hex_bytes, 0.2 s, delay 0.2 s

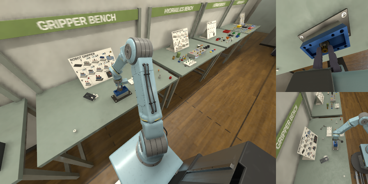R -161 571 572, -1 100 0, 92 1 39, 14. Base. Camera 663, 0 73 68, 100 0 0

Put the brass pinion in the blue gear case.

7FF7FD83C800800800FFF800800800
